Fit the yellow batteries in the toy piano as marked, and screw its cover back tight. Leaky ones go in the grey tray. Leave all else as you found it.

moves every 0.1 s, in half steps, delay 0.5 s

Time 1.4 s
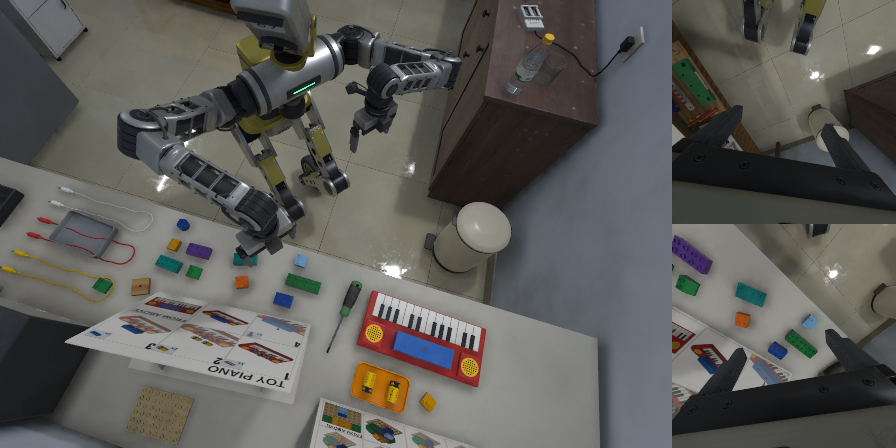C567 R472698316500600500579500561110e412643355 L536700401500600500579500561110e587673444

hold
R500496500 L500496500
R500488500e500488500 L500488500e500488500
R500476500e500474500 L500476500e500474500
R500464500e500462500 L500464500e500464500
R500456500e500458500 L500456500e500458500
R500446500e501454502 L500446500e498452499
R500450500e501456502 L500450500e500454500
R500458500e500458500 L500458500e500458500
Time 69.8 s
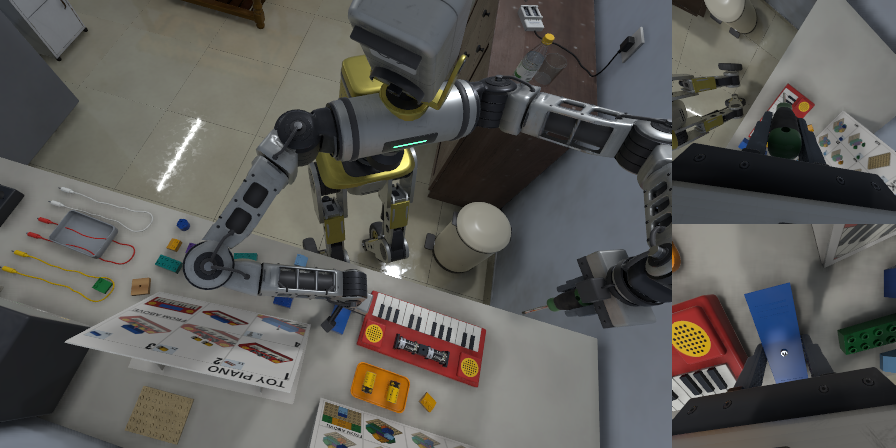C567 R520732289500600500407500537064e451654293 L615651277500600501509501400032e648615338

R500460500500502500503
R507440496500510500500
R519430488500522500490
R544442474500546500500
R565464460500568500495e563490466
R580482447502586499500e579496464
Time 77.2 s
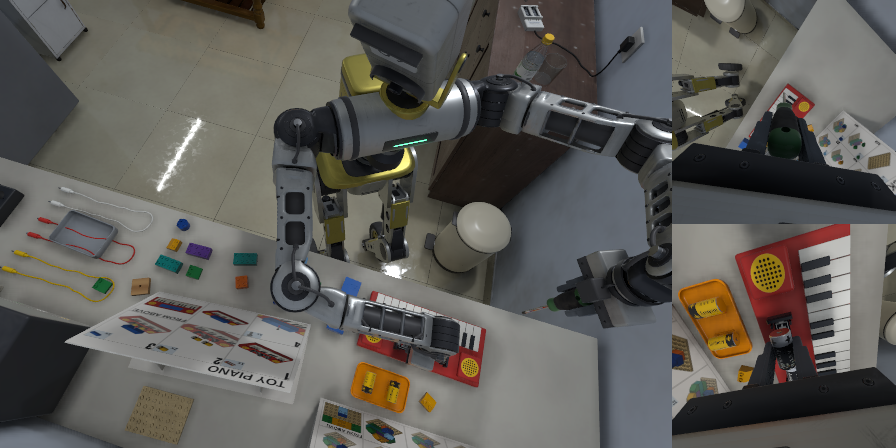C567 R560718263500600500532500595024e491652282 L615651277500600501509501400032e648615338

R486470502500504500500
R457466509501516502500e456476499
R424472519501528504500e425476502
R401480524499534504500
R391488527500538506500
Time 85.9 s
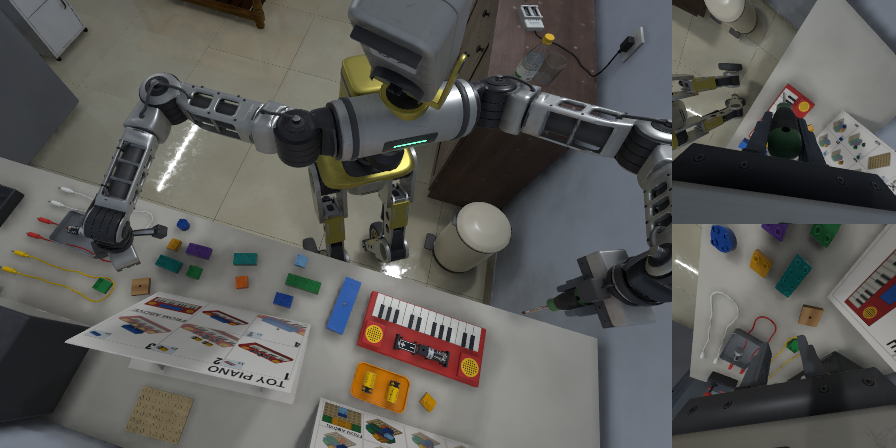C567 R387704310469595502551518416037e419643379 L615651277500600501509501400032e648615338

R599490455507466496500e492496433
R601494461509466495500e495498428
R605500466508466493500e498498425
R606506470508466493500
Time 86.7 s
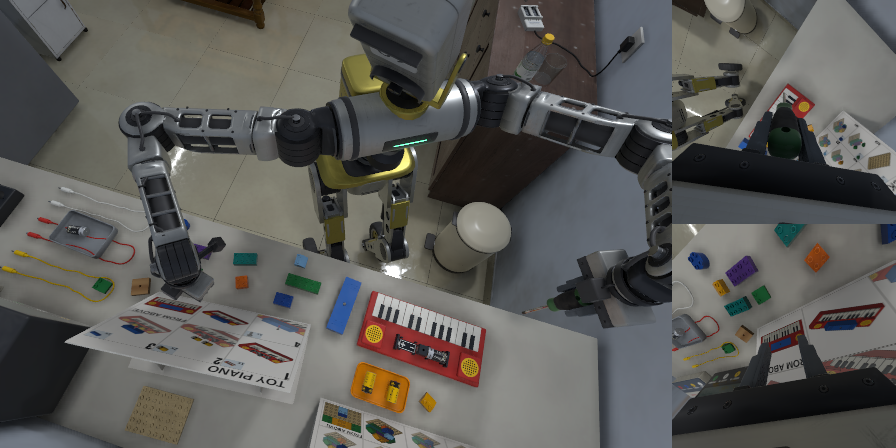C567 R432697289475597500588522458038e415642352 L615651277500600501509501400032e648615338

R606510478507464494500
R608510476507464494500e545496405
R607512474507466494500e555494406
R607512474505466494500e561498411
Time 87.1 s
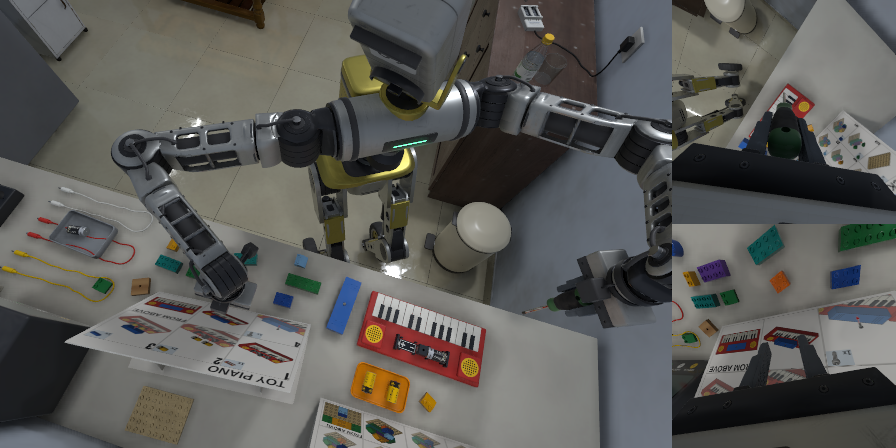C567 R453699284479598499596521481038e417642339 L615650277500600501509501400032e648615338

R608510476505464494500e567502417
R606506477505464494500
R606506478505464494504
R606510478505464494500
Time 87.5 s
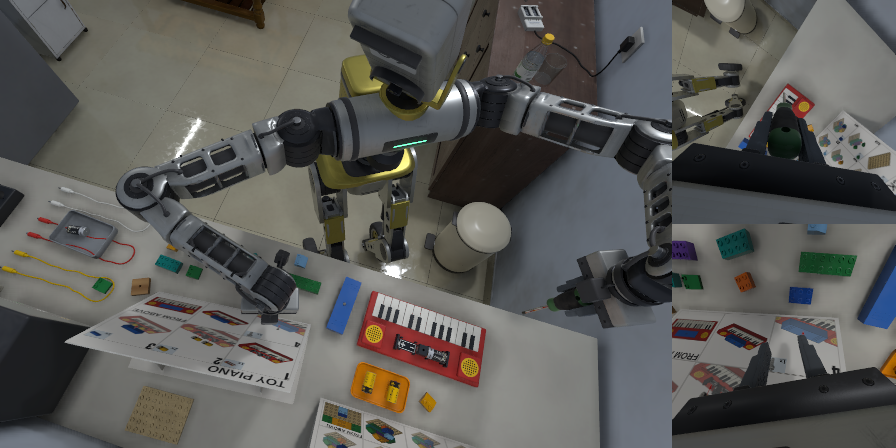C567 R479701278483599500598517511038e428641313 L615650277500600501509501400032e648615338

R604512477504464493497
R604512477502466493500
R606512477502466493500e590502458
R608510476502464493500e594504465
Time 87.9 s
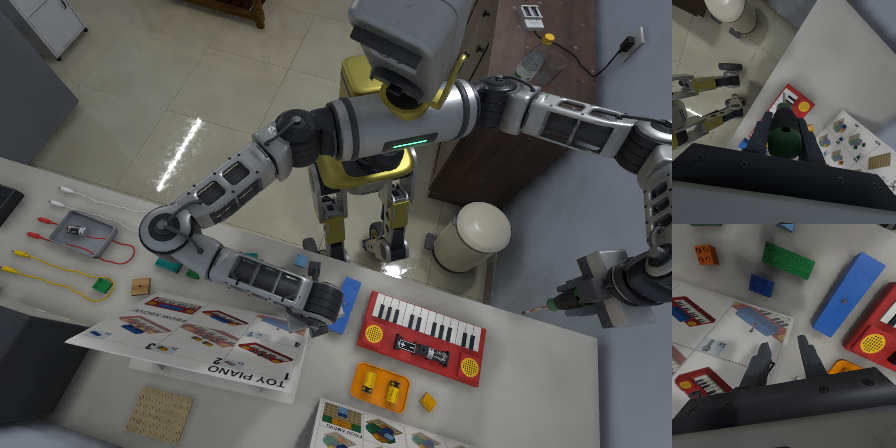C567 R499703274486599500593513534038e439642300 L615651277500600501509501400032e648615338

R607508474503464495500e594510474
R608508476500464494500e596510479
R608510476500464494500e600510487
R610508475500464494500e603508494
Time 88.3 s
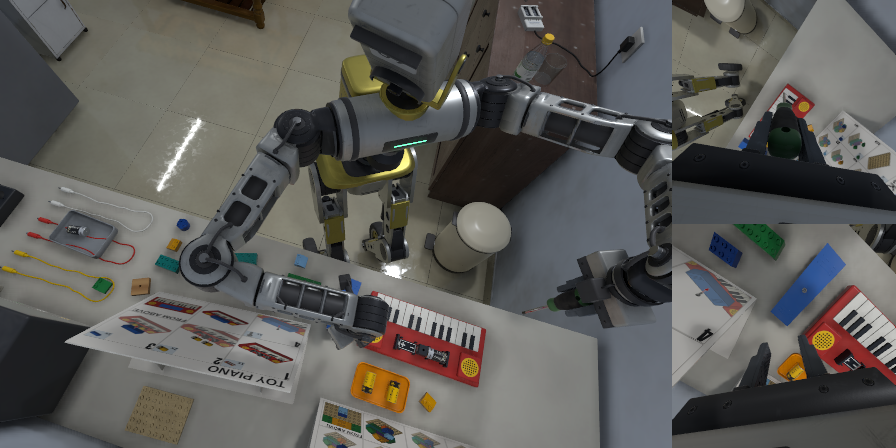C567 R524706269491600500580507560039e463644286 L615651277500600501509501400032e648616338

R608506476500466494500
R597512477501468496500
R585516478501470496500
R561524486499478496500
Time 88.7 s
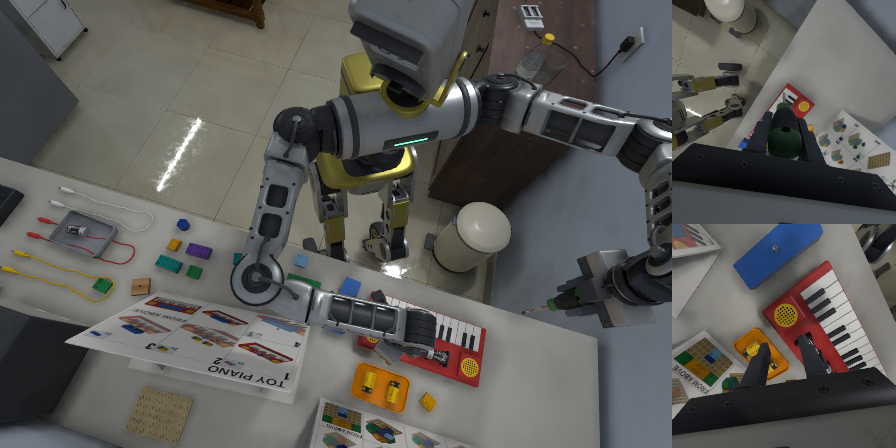C567 R548708263495600500561503579039e484646281 L615651277500600501509501400032e648616338

R535526492497488497500
R515522493
R503516497
R499510498
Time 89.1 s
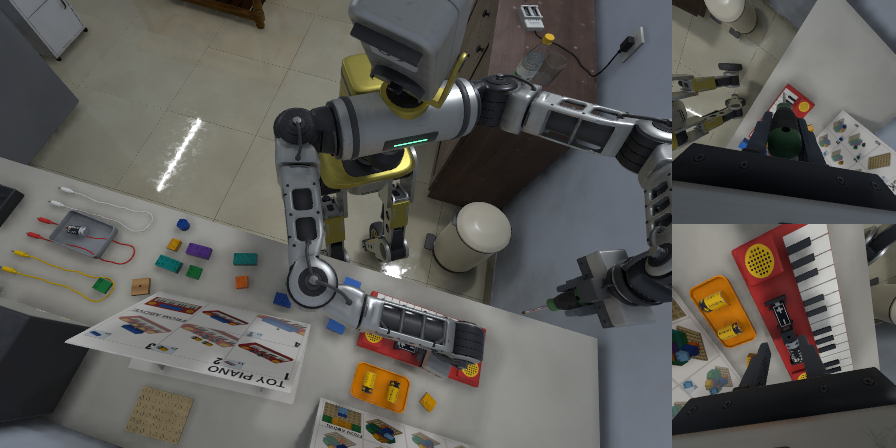C567 R570710258498600501539500592039e506648283 L615651277500600501509501400032e648615338

R498506501
hold
hold
hold
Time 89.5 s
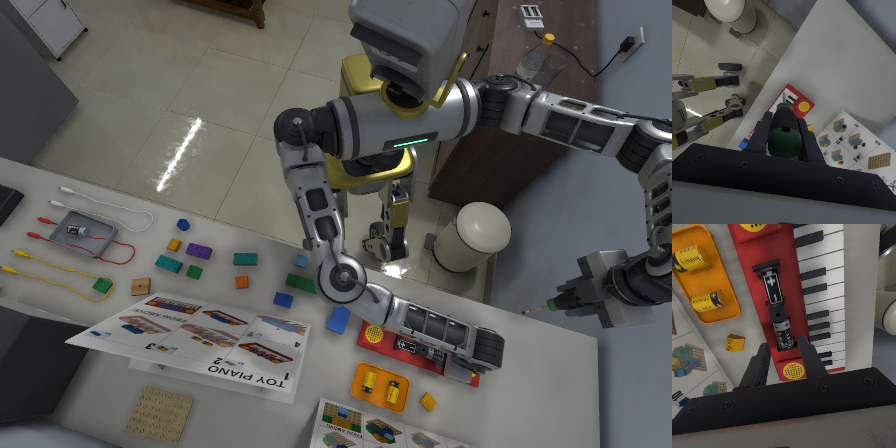C567 R577715257499600500532500595039e511651285 L615651277500600501509501400032e648615338

R502510499
R502522499
R500540500
R498550499
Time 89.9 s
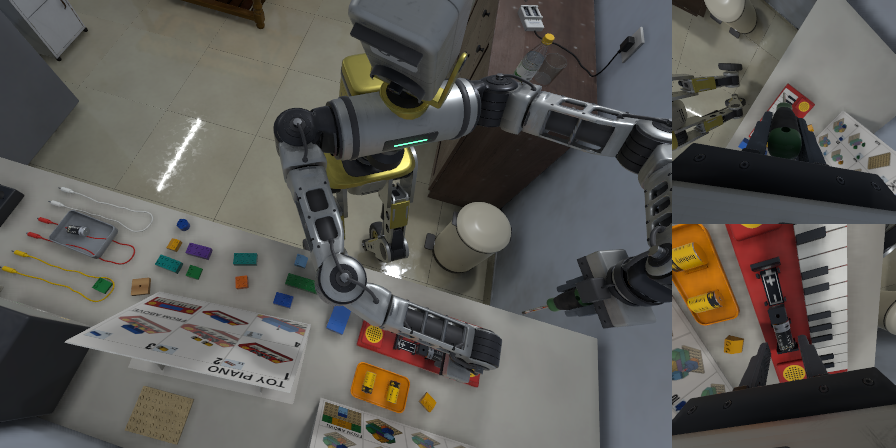C567 R577716257500600500532500595039e511651285 L615651277500600501509501400032e648615338

R498544499
R498530501
R500514500
R500506500
hold
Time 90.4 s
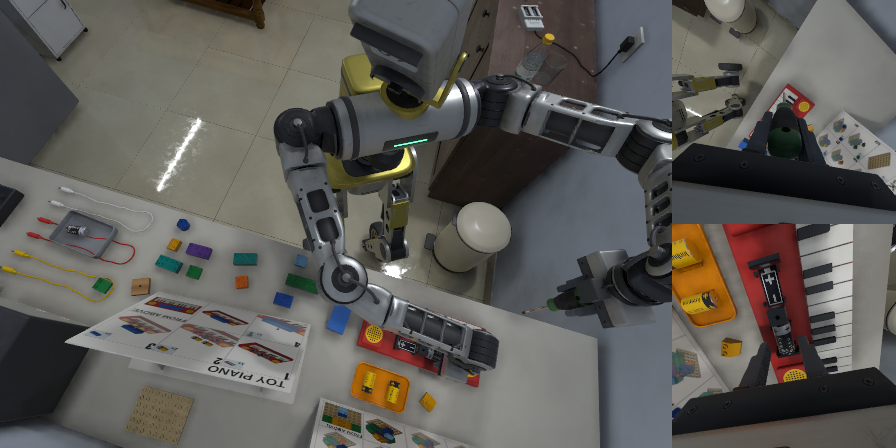C567 R577722257500600500532500595039e512655286 L615651277500600501509501400032e648615338

hold
R500500500500500500461
hold
hold
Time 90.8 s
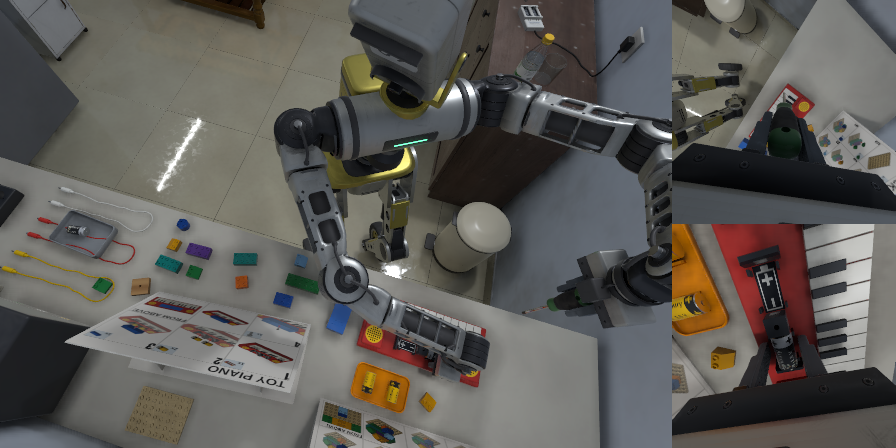C567 R577728257500600500532500595039e513658287 L615651277500600501509501400032e648615338

hold
hold
hold
R500498500513500496500
